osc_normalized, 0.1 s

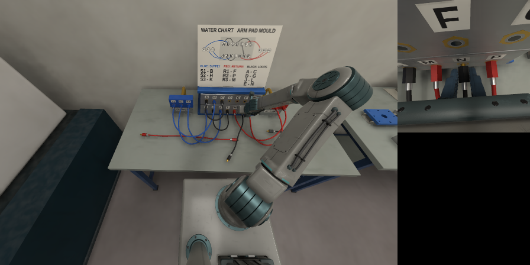R 633 -151 864, 57 0 -82, -2 -100 -1, 19. Base. Head 0 55. Camera -6 150 1535, 57 0 -82, 0 -100 0

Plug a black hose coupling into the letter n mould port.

[0.011, 0.001, 0.000, 0.000, 0.000, 0.000, 1.00, 0.000, 0.000, 0.000, 0.000, 0.000]
